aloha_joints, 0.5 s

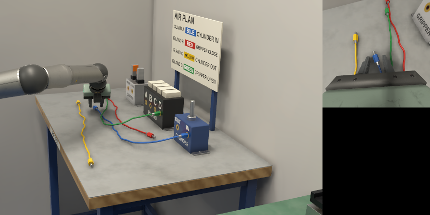R joints 27 76 76 75 -45 50 -47, 693 223 31, 11 62 -78, 98 -19 -1, 36. Torso joints 481. Camera 215 -1572 626, 38 87 -31, 92 -39 3
[0.478, 1.328, 1.322, 1.306, -0.779, 0.881, -0.820, 0.33, 0.481]

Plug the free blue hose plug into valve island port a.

[0.469, 1.342, 1.306, 1.306, -0.786, 0.858, -0.819, 0.33, 0.481]
